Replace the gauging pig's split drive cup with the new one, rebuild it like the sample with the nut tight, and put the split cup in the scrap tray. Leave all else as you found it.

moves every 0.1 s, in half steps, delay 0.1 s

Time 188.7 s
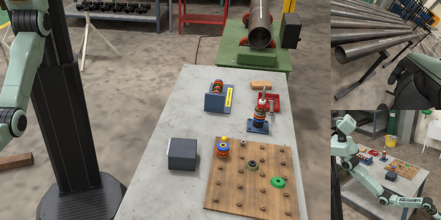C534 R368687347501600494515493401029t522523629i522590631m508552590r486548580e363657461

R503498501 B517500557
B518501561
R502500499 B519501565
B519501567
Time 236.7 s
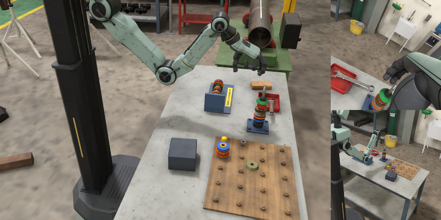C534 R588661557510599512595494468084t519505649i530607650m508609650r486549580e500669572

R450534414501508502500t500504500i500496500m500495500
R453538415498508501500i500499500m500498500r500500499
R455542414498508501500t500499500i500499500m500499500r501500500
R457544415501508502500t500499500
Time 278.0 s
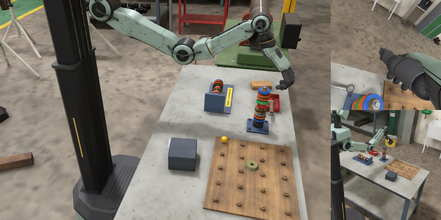C534 R610664540485598512580519444000t579615594i530597626m506603634r482598629e520640568

R501500504
R510502518
R521506535r500500499
R532520554497496497500
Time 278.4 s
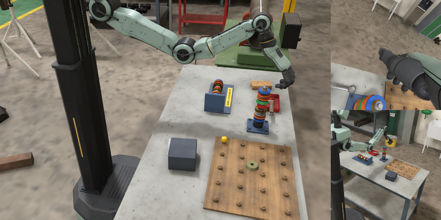C534 R612665543485598512580520444000t579614595i530597626m506602633r482594627e521639569

R539536567494492496500
R535558562492488494500
R526574550491484493500
R519586536490480491500
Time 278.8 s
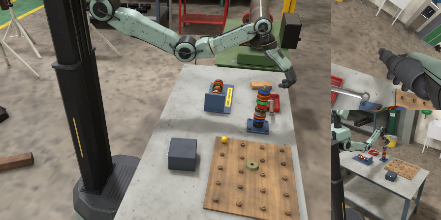C534 R620677557487599506586514450000t579614595i530597626m506602633r482595627e521643578

R514592527488480489500
R511594526487480488500
R511592524488480489500
R511588524490484491500
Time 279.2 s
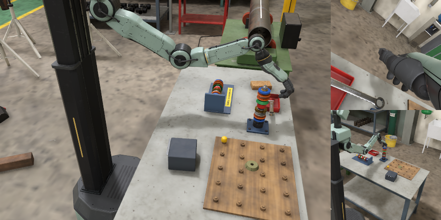C534 R623695562494600496592504462000t579614595i530597626m506602633r482595627e516652582

R510584522493488492500
R507570514496494495500
R505552509499498496500
R504526505
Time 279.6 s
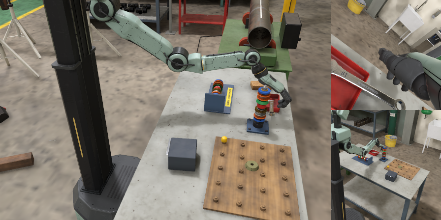C534 R625712566498600491595499469000t579614595i530597626m506602633r482595627e513657585

hold
hold
hold
R497516497500496500500
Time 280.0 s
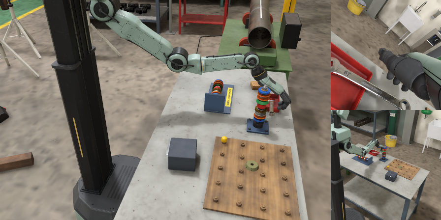C534 R626714566499600491595498469000t579614595i530597626m506602633r482595627e512658585

R494532494500492500500
R494542494
R496542495
R492538496
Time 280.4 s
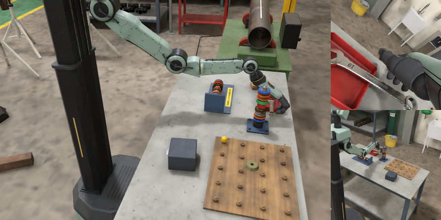C534 R625721565499600491596499472000t579614595i530597626m506602633r482595627e511659584

R485530501
R476516504
R470506506i500494496m500493495r501493496
R477502506i500493495m500492494r501493495
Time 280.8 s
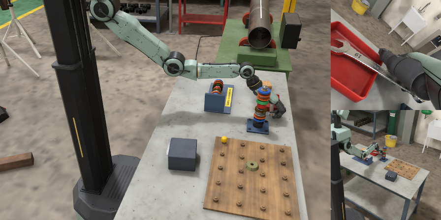C534 R621726565499600491596498472000t579614595i530597626m506601633r482594626e508663585

R486502503t499501500i500493496m500493495r500493495
Rt497502500i499495498m500495497r500495497
R502504499t500500501i500499501m500492498r500493498
R504506499t501500500i500496498m500496498r500496498
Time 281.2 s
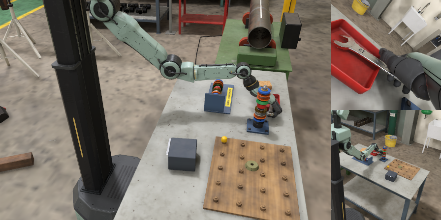C534 R618727566499600491596498472000t578615595i530588621m506592626r483585620e504667585

R504506499t500499500i500496498m500496498r500496498
R504506499t498501499i500495497m500496497r500496497
R503506497t497501499i500495497m500495497r501496497
R504506499502500499500t494503499i500495497m500495496r501495497
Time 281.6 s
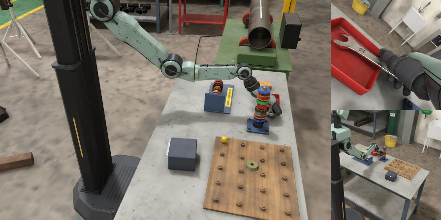C534 R619729566499600491596499472000t577615595i530583618m506584623r483578617e506666585

R504504499504500499500t494503499i499495496m500495496r500496497
R504504499t494503499i499495496m500495496r500495496
R504504499502500499500t495502499i500495496m500495496r500496496
R504502499502500499500i500495496m500495495r500496496
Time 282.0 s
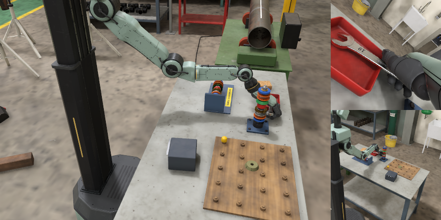C534 R620730565499600493596499472000t571618594i529577613m506579618r484573613e506665584

R504502499502500499500t497501499i500496496m500495495r500496496
R504502499i500496496m500496495r500496496
R504502499i500496495m500496495r500496496
R504502499t502499500i500496495m500496495r500497496
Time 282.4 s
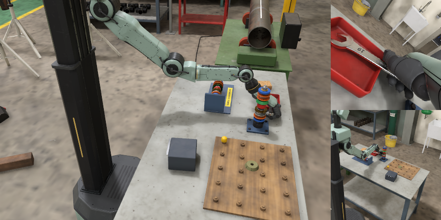C534 R621730565500600494596498472000t568619593i529571608m506573612r484568608e507664584

R504502499t504498501m500497496r500498497
R504504499t507497502i500497496m500497496r500498497
Rt509496502m500497496r500498497
Rt508497502i500498496m500498496r500498497
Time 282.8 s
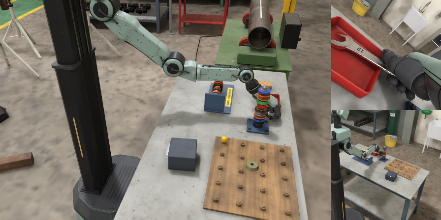C534 R621730565500600494596498472000t573617594i529567602m506569606r484565603e508663584

Ri500498496m500498496r501498497
Rm500498496r501498497
Ri500498496m500498496r500498497
Ri500498496m500498496r500498497
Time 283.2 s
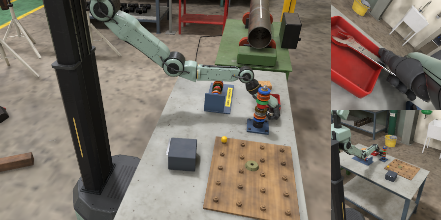C534 R621731565500600494596498472000t580615596i529565598m506566601r484563599e508663584

Rm500498496r500498497
Ri500498496m500498496r500498497
Rm500499496r500498497
Ri500499496m500499496r500499497
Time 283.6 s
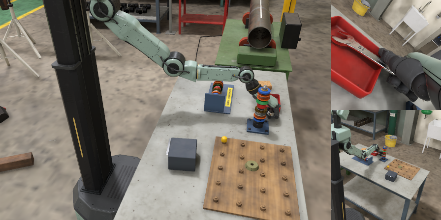C534 R622731565500600494596498472000t580615596i529562594m506563595r484560596e508663584

Ri500499496m500499496r500499497
Rm500499496r500499497
Ri500499497m500499496r500499497
Ri500499497m500499496r500499497
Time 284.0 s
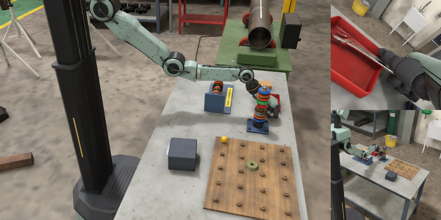C534 R622731565500600494596498472000t580615596i529561590m506562591r484559592e508663584

Ri500499497m500499496r500499497
Ri500499497m500500496r500499497
Ri500499497m500500496r500499497
Ri500500497m500500496r500499497
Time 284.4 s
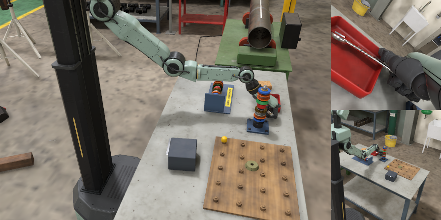C534 R622731565500600494596498472000t580615596i529560586m506561586r484558588e508663584

Ri500500497m500500497r500499497
Ri500500497m500500497r500499497
Ri500500497m500500497r500500497
R500496500i500500497m500500497r500500497
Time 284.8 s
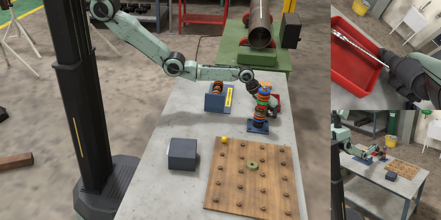C534 R622731565500600494596498472000t580615596i529560583m506560582r484556584e508663584

R500486500i500500497m500500497r500500497
R500474500i500500497m500500497r500500497
R499456503502502499500t499500500i501500497m500500497r500500497
R498444505508504499500t498501500i501500497m500500497r500500497
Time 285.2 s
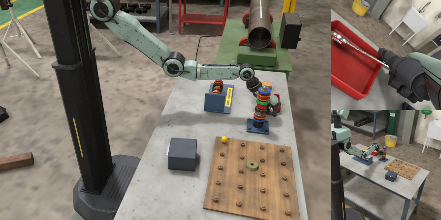C534 R622725565500600494596498471000t579615596i530560579m506560578r484557580e508664584

R496446514516512498500i500500497m500501497r500500497
R495458521525520498500t498501499i500500497m500501497r500500497
R492468526529522498500i500500497m500501497r500500497
R492472526531522498500m500501497r500500497
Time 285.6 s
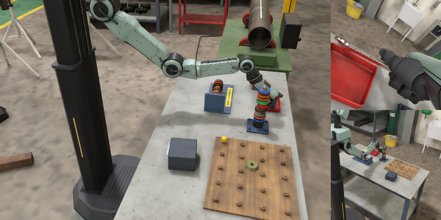C534 R621716569502600508592501461000t577616595i530560576m506559576r484557576e507664584

R492474524531520498500t496501499i500501497m500501497
R492474524529520498500t495502499i500501497m500501497r500500497
R492474524529522498500t494502499m500501496
R490472525531522498500t494502499i500501497
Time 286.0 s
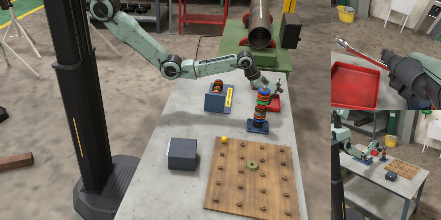C534 R619710576507595529585510448000t573617594i530559575m506558574r484556574e505666583

R489470523531520498500i500501497m500501496r499500497
R490470520530520500500
R490470519530520500500i500501497m500501496
R490470519532518499500i500501497r500501497
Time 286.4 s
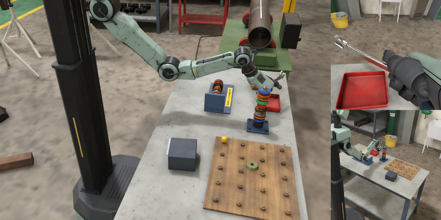C534 R618703583515586549575522438000t568619593i530558574m506556571r483555571e503669583

R488470519532518499500m500501496
R487468517532518501500i500501497
R484468516532518501500m500501497r500501497
R483468512530518502500m500501497
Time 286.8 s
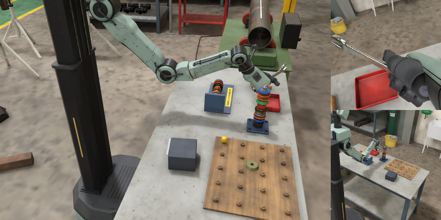C534 R616695587523572565566538435000t568619593i530558572m506555569r484554570e500671581

R482468510530518502500i500501497m500501497
R482468509533516503500m500501497r500501497
R479470507533516503500m500501497
R478468504533516503500i501501497m500501497
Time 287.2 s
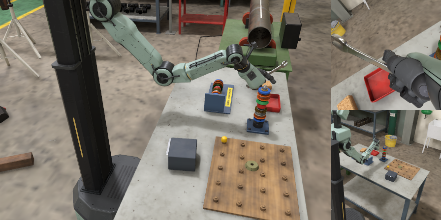C534 R612687590532555577556555437000t567619593i529557571m506554566r484553568e497674580

R475470500531514504500m500502497r500501497
R474472499532512506500
R471472495534512505500t503499501i500501497
R469474492534512505500t506498501r500501497
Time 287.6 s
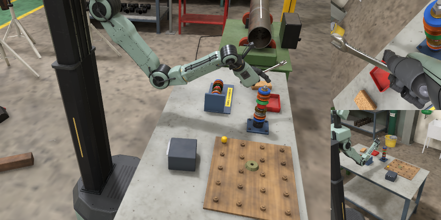C534 R607679590540536584546571447000t568619593i530556570m506553565r484552566e492677578

R465476491534512507500t509497502
R464476487532512508500t509496502i500501497
R460478484532510508500r500501498
R457480481534508507500r500501498
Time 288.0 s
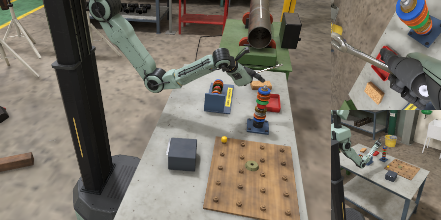C534 R599672588549514586536586465000t578615595i530556569m506553564r484552564e485681575

R454482478535508509500r500501498
R450484478534506511500r500501498
R445486475534504511500r500501498
R442486474534504511500r500501498
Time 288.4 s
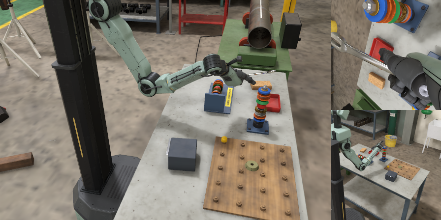C534 R589668583553498585528595485000t579615595i530556569m506553564r484551563e479684572

R439488471532502512500r500501498
R438490469532500512500r500501498
R443490471529500511500r500501498
R453492476522500509500r500502498
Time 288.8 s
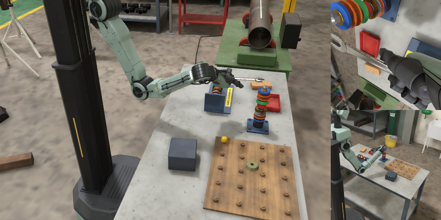C534 R576665576557482580518598508000t579615595i530556569m506553564r484551561e471687570

R474496486512498504500r500502498
R492500496
Rr500501498
hold
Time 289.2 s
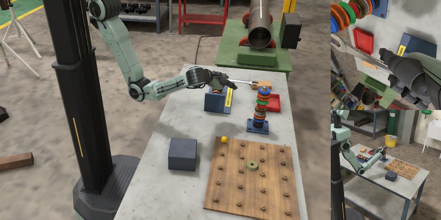C534 R571664573557478579515597517000t579615595i530556569m506553564r484550560e467688569

R502500499498498501500r500501498
R510502492499496504500r500502498
R516504486500496506500
R513502489r499502498
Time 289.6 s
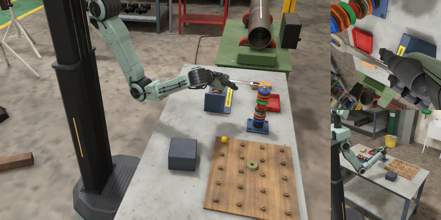C534 R573665572556479580512598517000t579615595i530556569m506553564r484550559e470687567

hold
hold
Rr500502498
hold
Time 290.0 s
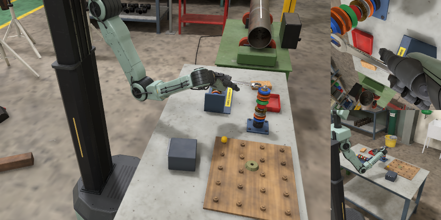C534 R574665571556479580512598517000t579615595i530556569m506553564r483550559e471686566

R502500499
R506500498r500502498
R513502493496500499500
R518502490
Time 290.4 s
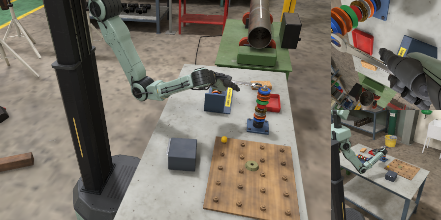C534 R575665571556479580512598517000t579615595i530556568m506553564r484550558e471686566

R519502487496500499500r500502498
R517500488
R518498490
R516500490
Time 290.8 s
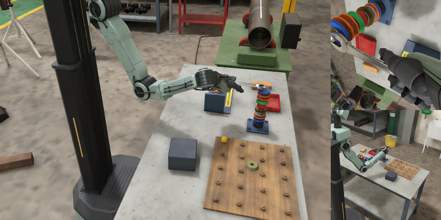C534 R579666568556481581512598515000t579615595i530555568m506553564r484550557e474684564

R516500490
R510498492
hold
hold
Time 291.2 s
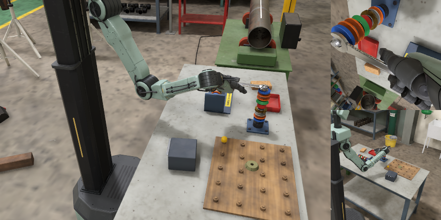C534 R581666567556481581512598515000t579615595i530555568m506553564r484550557e477682563

R502500499
hold
R506500504500506500500
R512502511500514500500
R516502516500518500500
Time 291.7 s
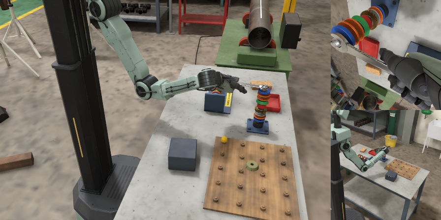C534 R582666567559481579512598515000t579615595i530555568m506553564r484550557e476683563

R519500517500520500500
R521502518500522500500
R521500518500522500500
R523500517500522500500
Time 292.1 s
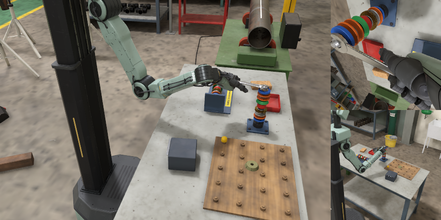C534 R586666571570481569514598512000t579615595i530555568m506553564r484550557e473686569

R522500515500522500500
R524500515499522498500
R526500514499524498500
R526500514500524500500
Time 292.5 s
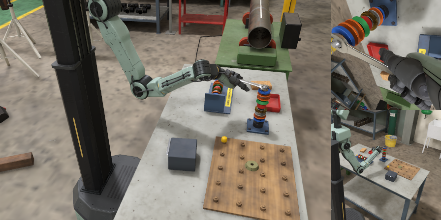C534 R591666574580481557516598509000t579615595i530555568m506553564r484550557e470689574

R528500513502524499500
R526500512502522499500
R525500510500518500500
R522500509500518500500
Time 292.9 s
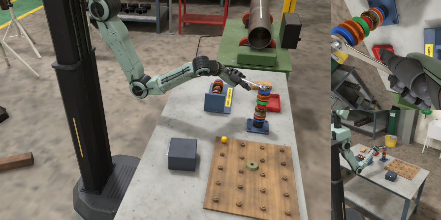C534 R596666576588482544517598507000t579615595i530555568m506553564r484550557e468690580

R522500507502518499500
R519500506502514499500
hold
hold
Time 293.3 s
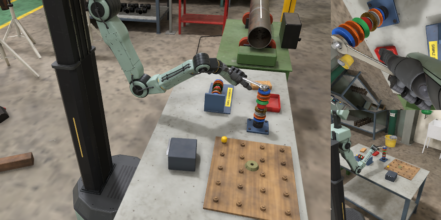C534 R598666576591482538518598505000t579615595i530556568m506553564r484550557e468691581

hold
R517500505502510499500
R521500505501514497500
hold
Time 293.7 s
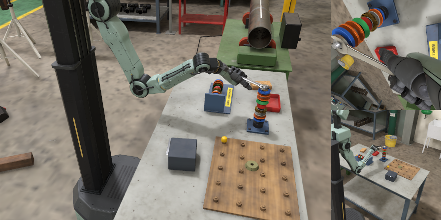C534 R598666576591481536518598505000t579615595i530556568m506553564r484549556e468691582

R520500508502510499500
hold
hold
R510500503502502499500
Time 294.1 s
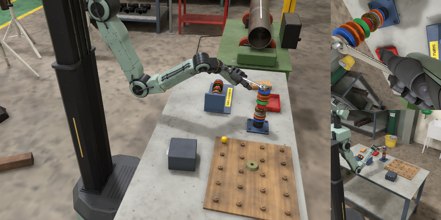C534 R598666576591482537518598504000t579615595i530556568m506553564r484549556e468691582

R500500500502494499500
R492502496502490499500
R487500492502488499500
R489498493502490499500
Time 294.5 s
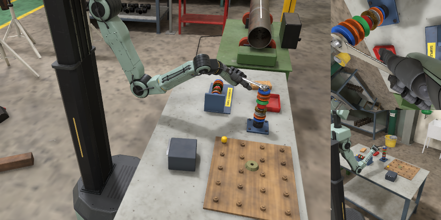C534 R597666576588482544517598506000t579615595i530555568m506553564r484550557e468690580

R496498495
hold
hold
R496500506
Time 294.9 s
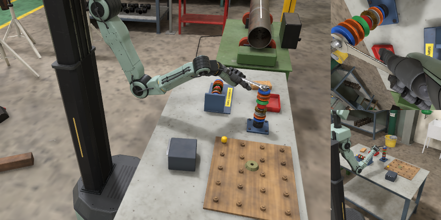C534 R596666575587481546517598508000t579615595i530555568m506553564r484550557e468690579

R489498517
R485496529
R481494536497500499500
R483494542491498499500
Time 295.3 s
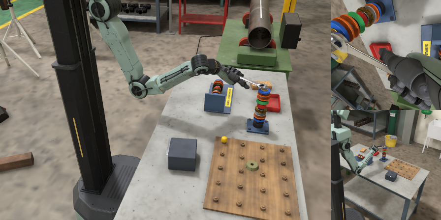C534 R593666580587481546517598508000t579615595i530555568m506553564r484550557e467691580

R491496541484496497500
R510504528475494496500
R526512514468492494500
R532514506466490495500
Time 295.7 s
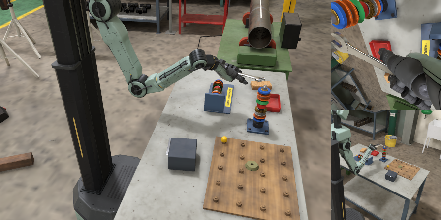C534 R593666588585486551520598494000t579615595i530555568m506553564r484550557e465692584

R531516504464490496500
R531516504464490496500
R530514506464488496500
R527516505465488497500
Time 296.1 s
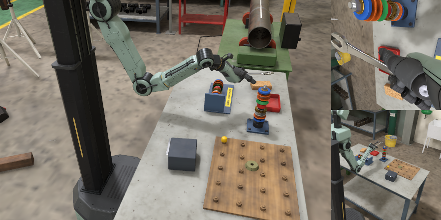C534 R600670589579497561526592470000t579615595i530555568m506553564r484550557e471690584

R527518503465490497500
R527516503465488497500
R524516502466488499500
R523518500466488499500
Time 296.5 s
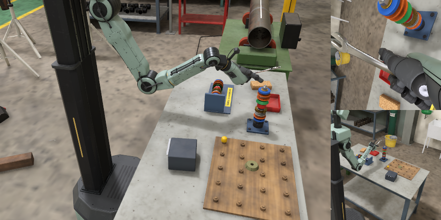C534 R606675591573513567532581450000t579615595i530555568m506553564r484550557e477687584

R522520501466486499500
R520516502466486499500
R519518500466486501500
R520518497466484501500
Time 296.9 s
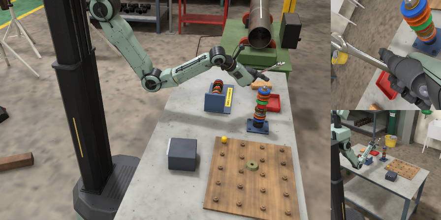C534 R610681592565530570539566435000t579615595i530555568m506553564r484550557e482685585

R518520496466484501500
R517520494468484501500
R517520494468484501500
R514520493467484503500
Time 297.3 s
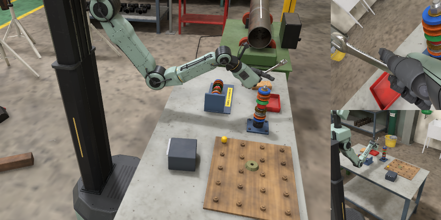C534 R614686591555548568548549427000t579615595i530555568m506553564r484550557e487682585

R514520491467484503500
R513520489469482502500
R513520489470482504500
R512520485468482505500
